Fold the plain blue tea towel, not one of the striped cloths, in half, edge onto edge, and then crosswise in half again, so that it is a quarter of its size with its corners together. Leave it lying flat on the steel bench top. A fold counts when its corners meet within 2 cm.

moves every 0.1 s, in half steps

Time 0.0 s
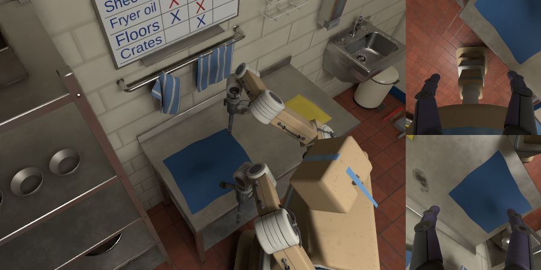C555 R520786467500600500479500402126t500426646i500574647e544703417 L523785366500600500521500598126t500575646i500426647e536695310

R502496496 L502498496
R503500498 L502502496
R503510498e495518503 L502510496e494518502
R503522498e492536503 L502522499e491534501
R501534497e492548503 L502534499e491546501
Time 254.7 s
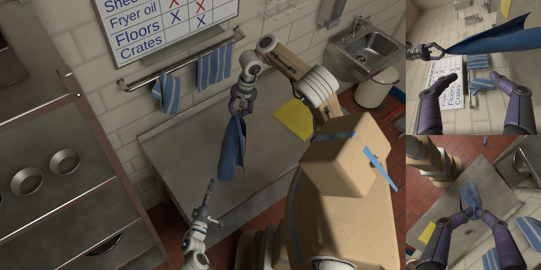C555 R521730431487598488403490524000t500495646i500505647e569659398 L494772378528494596486598510061t500539646i500461647e514767268

hold
hold
hold
hold
hold
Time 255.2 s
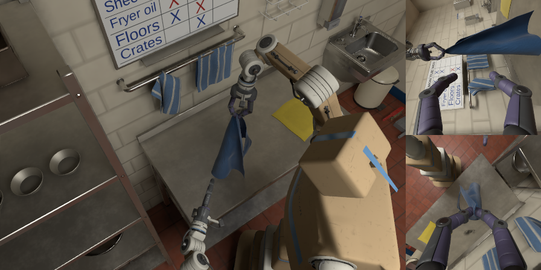C555 R521730431487598488403490524000t500495646i500505647e569659398 L494772378528494596486598510061t500539646i500461647e514767268

hold
hold
hold
hold
hold
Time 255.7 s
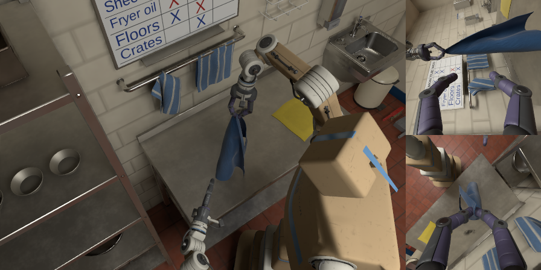C555 R521730431487598488403490524000t500495646i500505647e569659398 L494772378528494596486598510061t500539646i500461647e514767268

hold
hold
hold
hold
hold
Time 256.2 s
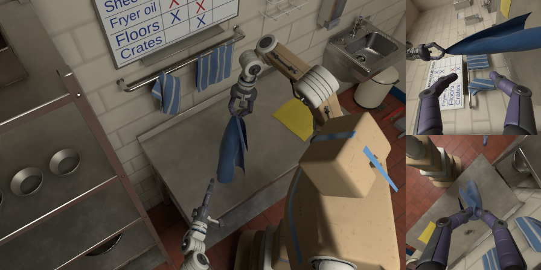C555 R521730431487598488403490524000t500495646i500505647e569659398 L494772378528494596486598510061t500539646i500461647e514767268

hold
hold
hold
hold
hold
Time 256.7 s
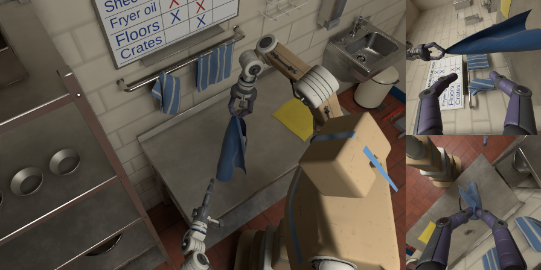C555 R521730431487598488403490524000t500495646i500505647e569659398 L494772378528494596486598510061t500539646i500461647e514767268

hold
hold
hold
hold
hold
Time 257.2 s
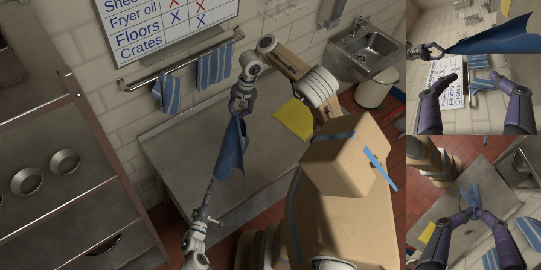C555 R521730431487598488403490524000t500495646i500505647e569659398 L494772378528494596486598510061t500539646i500461647e514767268

hold
hold
hold
hold
hold
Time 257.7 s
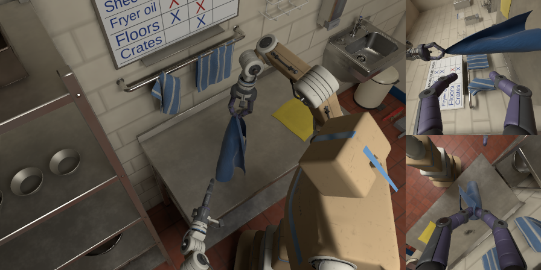C555 R521730431487598488403490524000t500495646i500505647e569659398 L494772378528494596486598510061t500539646i500461647e514767268

hold
hold
hold
hold
hold
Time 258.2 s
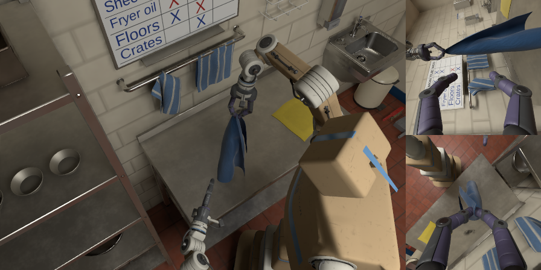C555 R521730431487598488403490524000t500495646i500505647e569659398 L494772378528494596486598510061t500539646i500461647e514767268

hold
hold
hold
hold
hold
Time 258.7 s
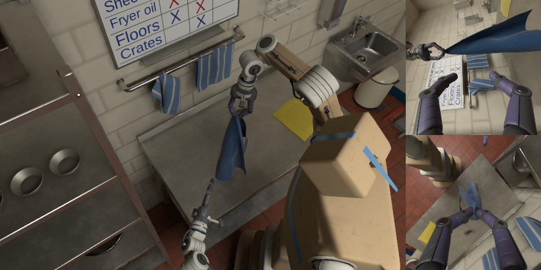C555 R521730431487598488403490524000t500495646i500505647e569659398 L494772378528494596486598510061t500539646i500461647e514767268

hold
hold
hold
hold
hold
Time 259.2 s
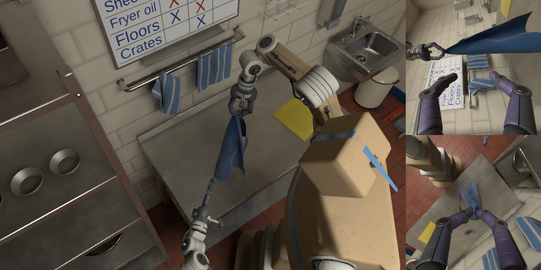C555 R521730431487598488403490524000t500495646i500505647e569659398 L494772378528494596486598510061t500539646i500461647e514767268

hold
hold
hold
hold
hold
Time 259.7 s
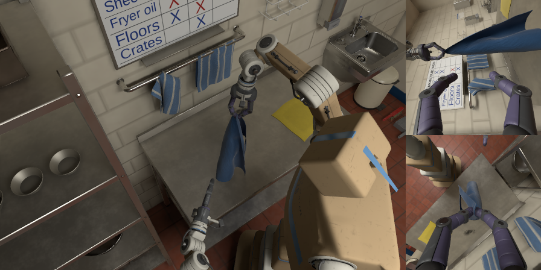C555 R521730431487598488403490524000t500495646i500505647e569659398 L494772378528494596486598510061t500539646i500461647e514767268

hold
hold
hold
hold
hold
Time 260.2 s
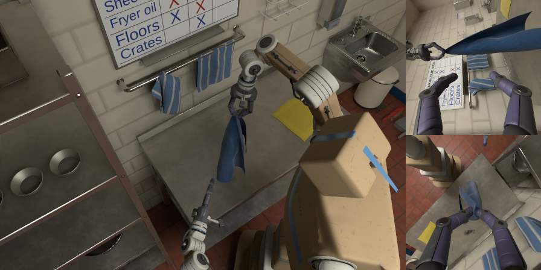C555 R521730431487598488403490524000t500495646i500505647e569659398 L494772378528494596486598510061t500539646i500461647e514767268

hold
hold
hold
hold
hold
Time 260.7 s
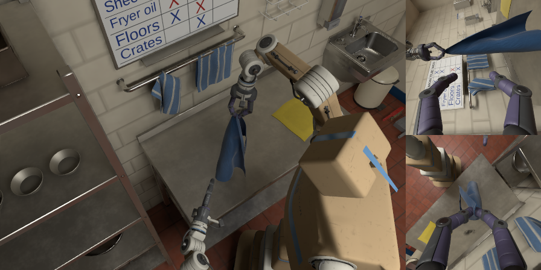C555 R521730431487598488403490524000t500495646i500505647e569659398 L494772378528494596486598510061t500539646i500461647e514767268

hold
hold
hold
hold
hold
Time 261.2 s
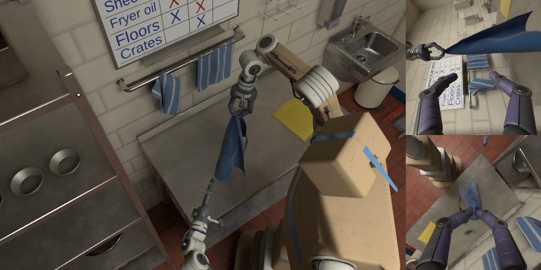C555 R521730431487598488403490524000t500495646i500505647e569659398 L494772378528494596486598510061t500539646i500461647e514767268

hold
hold
hold
hold
hold
